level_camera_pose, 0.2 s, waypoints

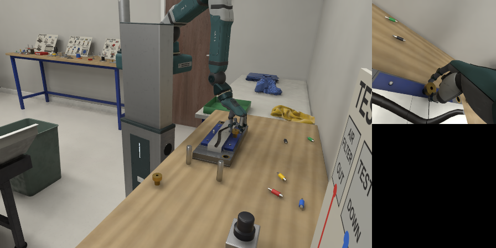R 229 416 1017, 0 100 0, 69 0 -73, 10, tips 3 29 125, 24 64 126, 7 45 69. Base. Camera 490, 1 36 93, 100 -4 0
R557604504500600500569500427010t500500500i500500500m500500500 B500500500

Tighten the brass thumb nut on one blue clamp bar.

R557604504500600500569500427000t512509498i493491497m500500499
